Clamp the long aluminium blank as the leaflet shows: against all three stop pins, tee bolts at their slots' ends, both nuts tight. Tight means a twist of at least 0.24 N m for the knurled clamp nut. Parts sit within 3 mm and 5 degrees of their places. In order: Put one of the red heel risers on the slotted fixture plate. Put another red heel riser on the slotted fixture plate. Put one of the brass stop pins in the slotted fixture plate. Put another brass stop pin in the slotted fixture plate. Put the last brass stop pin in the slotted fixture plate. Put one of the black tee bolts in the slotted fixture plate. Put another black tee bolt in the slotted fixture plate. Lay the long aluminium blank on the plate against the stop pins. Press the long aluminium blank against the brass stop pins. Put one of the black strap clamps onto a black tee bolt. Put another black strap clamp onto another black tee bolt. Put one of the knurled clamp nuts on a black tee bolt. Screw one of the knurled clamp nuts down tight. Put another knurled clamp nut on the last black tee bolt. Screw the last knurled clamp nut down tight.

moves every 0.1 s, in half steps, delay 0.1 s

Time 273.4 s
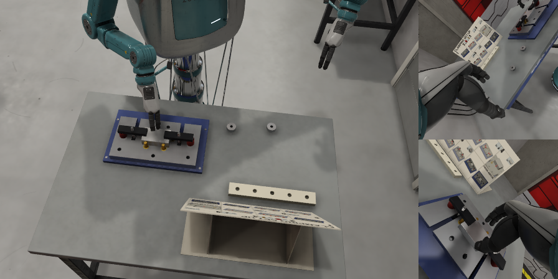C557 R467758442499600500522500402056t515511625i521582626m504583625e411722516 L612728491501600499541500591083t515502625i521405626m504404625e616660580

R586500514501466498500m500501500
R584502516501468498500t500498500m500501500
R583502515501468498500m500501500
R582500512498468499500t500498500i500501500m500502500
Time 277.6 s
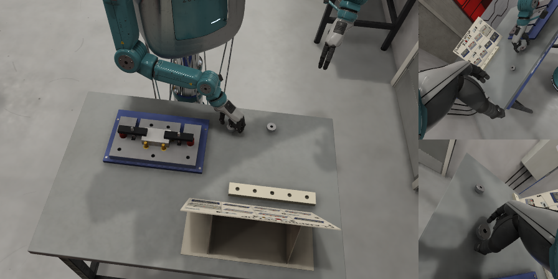C557 R532787455500600500585500448035t515511624i515580625m506543573e442727485 L612728491501600499541500591083t515502625i521405626m504404625e616660580

Rt500504500i500497500m500500501
Ri500497500m500500501
Rt500508499i500490499m500500498
Rt500501500i500499500m500500499
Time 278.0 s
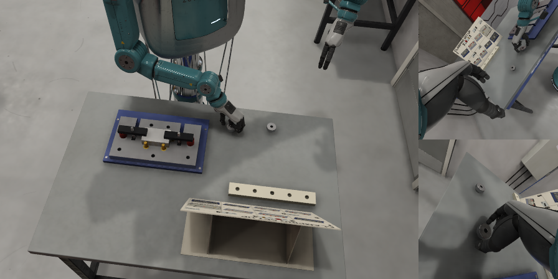C557 R532787455500600500585500447029t515515624i515575625m506544574e442727485 L612728491501600499541500591083t515502625i521405626m504404625e616660580

Rt500501500i500499500m500500501
Rt500503500i500496500
Ri500496500m500500501
Rt500505500i500496500
Rt500504500i500496500
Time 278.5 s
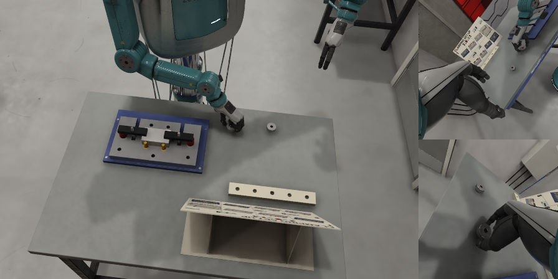C557 R532787455500600500585500448022t515520624i516571625m506544574e442727485 L612728491501600499541500591083t515502625i521405626m504404625e616660580

Rt500504500
Rt500504500i500501500
Rt500501500i500498500
Rt500504499i500494499m500500498
Rt500508499i501489498m500500497
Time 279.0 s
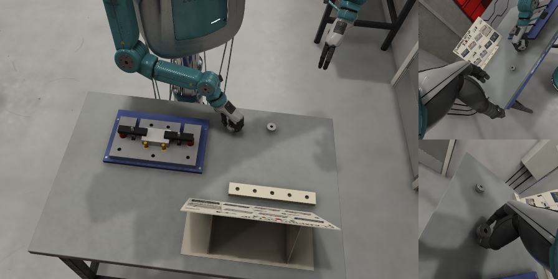C557 R532787455500600500585500448020t515522624i515570626m506544574e442727485 L612728491501600499541500591083t515502625i521405626m504404625e616660580

Ri501491498m500500497
Rt500509499i501490498m500500497
Rm500500497
Rm500500497
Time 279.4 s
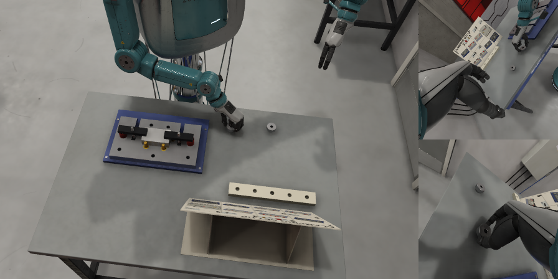C557 R532787455500600500585500448018t515523625i515569625m506544570e442727485 L612728491501600499541500591083t515502625i521405626m504404625e616660580

Rt501509498m500500497
hold
R500498500m500500497
R502494501
R500490503t500509498m500500497
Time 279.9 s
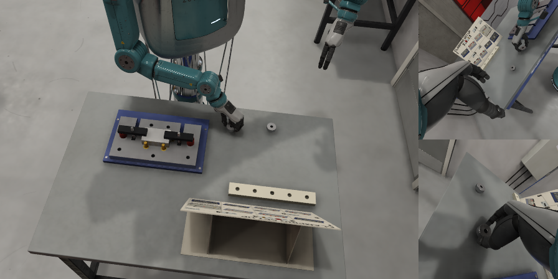C557 R532787455500600500585500448018t515523624i515568625m506544566e442727485 L612728491501600499541500591083t515502625i521405626m504404625e616660580

R499486502
R500482500
R503476500m500501499
R501466498
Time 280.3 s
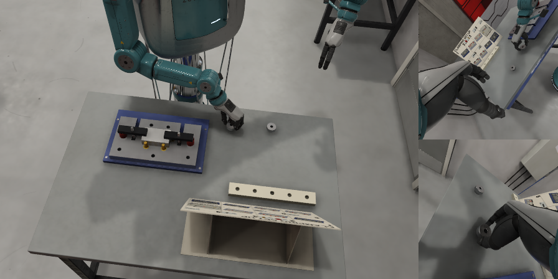C557 R532784455500600500585500448018t515523624i515568625m506544564e441727485 L612728491501600499541500591083t515502625i521405626m504404625e616660580

R497456498e492496487
R486446495
R475442494502498501500
R461448489502494501500
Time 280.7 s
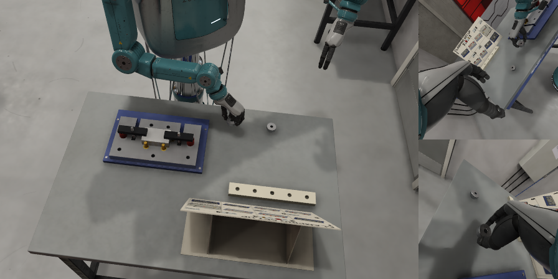C557 R531774454500600500585500448018t515523624i515568625m506545563e438726482 L612728491501600499541500591083t515502625i521405626m504404625e616660580

R450458487500492500500
R446462486500492500500
R444462485500492500500
R442466485502494501500
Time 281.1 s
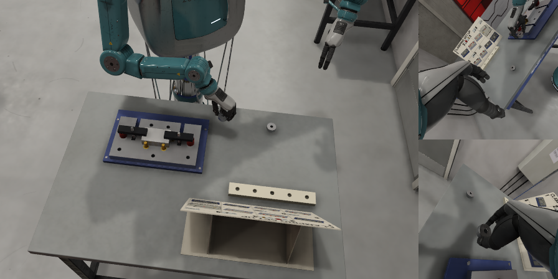C557 R519763451500600500588500453018t515523624i515568625m506545563e427724478 L612728491501600499541500591083t515502625i521405626m504404625e616660580

R438474487502494501500
R435478488500492500500
R435482488500488500500
R435490488502486501500
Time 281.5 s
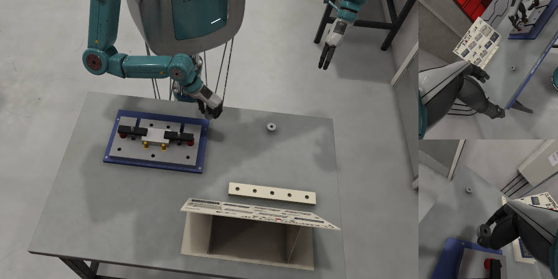C557 R505758449500600500591500459018t515523624i515568625m506545563e413719474 L612728491501600499541500591083t515502625i521405626m504404625e616660580

R433498487500486500500
R432500488500486500500
R432500488500486500500
R433500487500488500500
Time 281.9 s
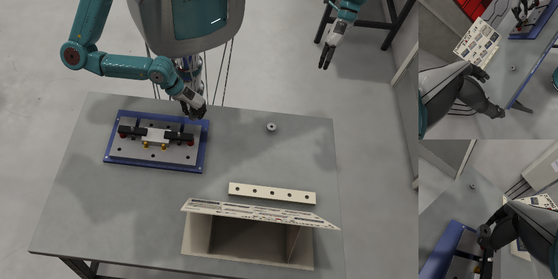C557 R491758446500600500595500468018t515523624i515568625m506545563e398710471 L612728491501600499541500591083t515502625i521405626m504404625e616660580

R434500485500488503500
R435502488502488501500
R434502490500486500500
R431502490500486500500
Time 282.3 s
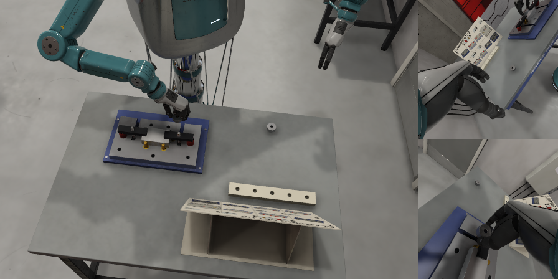C557 R479759444500600501597500476018t515523624i515568625m506545563e386698469 L612728491501600499541500591083t515502625i521405626m504404625e616660580

R432502488500488500500
R433502487500488500500
R433502487502488501500
R432502488502488501500
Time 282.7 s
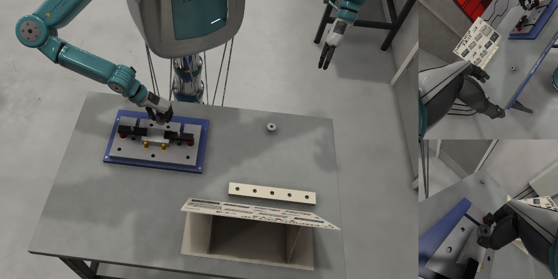C557 R464759441500600500599500485018t515523624i515568625m506545563e377683466 L612728491501600499541500591083t515502625i521405626m504404625e616660580

R432502488500486500500
R437504492500486500500
R443504494500490500500
R452506495500494500500
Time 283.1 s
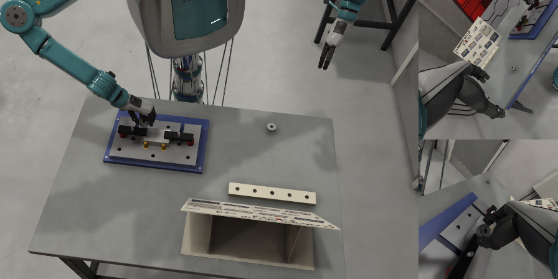C557 R449760439500600500600500495018t515523624i515568625m506545563e373671465 L612728491501600499541500591083t515502625i521405626m504404625e616660580

R460506498
R470508501
R479506502
R489504502
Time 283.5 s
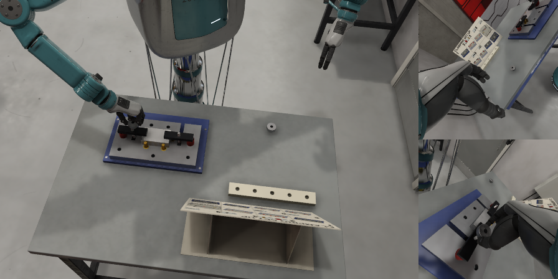C557 R443761439500600500600500496018t515523624i515568625m506545563e372667465 L612728491501600499541500591083t515502625i521405626m504404625e616660580

hold
hold
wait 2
R501500498
R502500497
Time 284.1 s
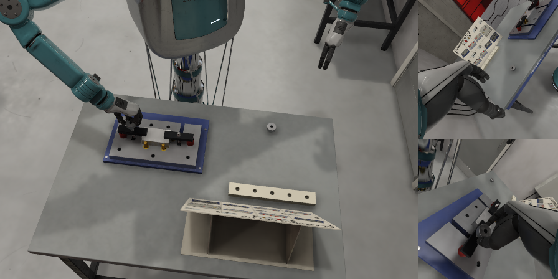C557 R442761439500600500600500496018t515523624i515568625m506545563e372667465 L612728491501600499541500591083t515502625i521405626m504404625e616660580

R501500496
hold
R500500500
R502502501
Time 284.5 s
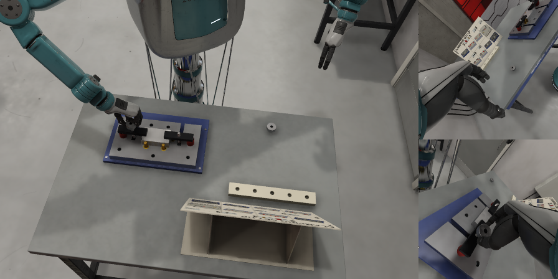C557 R442762438500600500600500496018t515523624i515568625m506545563e372667465 L612728491501600499541500591083t515502625i521405626m504404625e616660580

hold
hold
R501502498
hold
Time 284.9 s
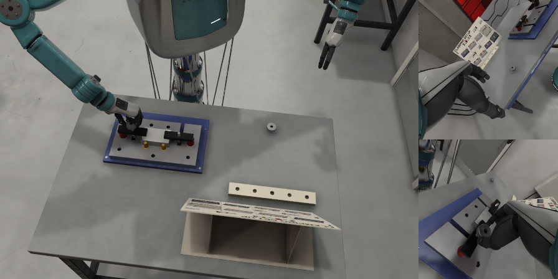C557 R442762438500600500600500496018t515523624i515568625m506545563e372668465 L612728491501600499541500591083t515502625i521405626m504404625e616660580

R500502500
hold
R499502502
R500502500
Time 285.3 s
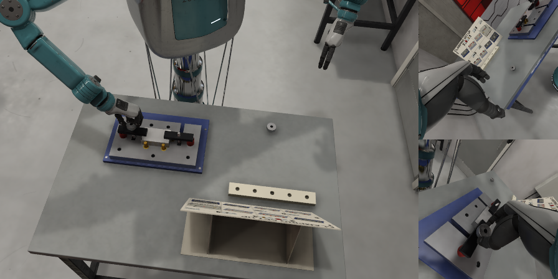C557 R442763438500600500600500496018t515523624i515568625m506545563e372668465 L612728491501600499541500591083t515502625i521405626m504404625e616660580

R500502500
R500502500
R500502500
R500502500
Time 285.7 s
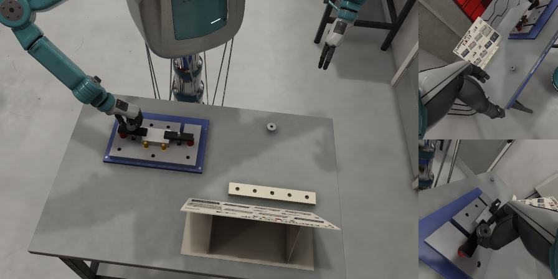C557 R442763438500600500600500496018t515523624i515568625m506545563e372669466 L612728491501600499541500591083t515502625i521405626m504404625e616660580

R500502500
hold
hold
hold
R500500500
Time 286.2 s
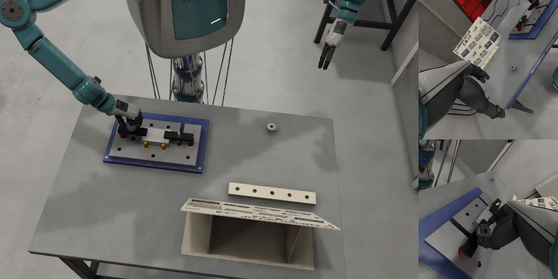C557 R442764438500600500600500496018t515523624i515568625m506545563e373669466 L612728491501600499541500591083t515502625i521405626m504404625e616660580

hold
R500502500
R500502500
R500502500
hold
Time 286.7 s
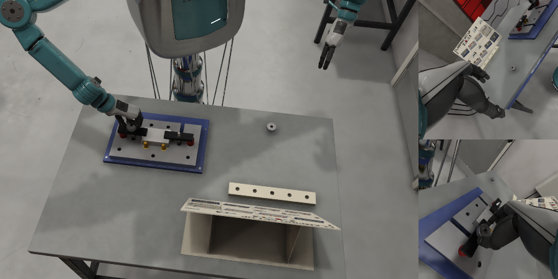C557 R442764438500600500600500496018t515523624i515568625m506545563e373670466 L612728491501600499541500591083t515502625i521405626m504404625e616660580

hold
R500500500
R500502500
hold
R500504500
hold
R500498500
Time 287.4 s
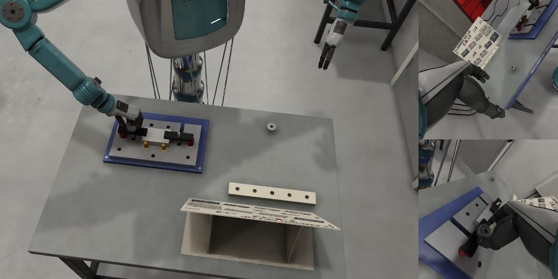C557 R442765438500600500600500496018t515523624i515568625m506545563e373671466 L612728491501600499541500591083t515502625i521405626m504404625e616660580

R499498502
hold
R500500500
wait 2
Rt501508498i501492498
Rt500500499i500500499m500500502
Rt500495500i500505500m500500503
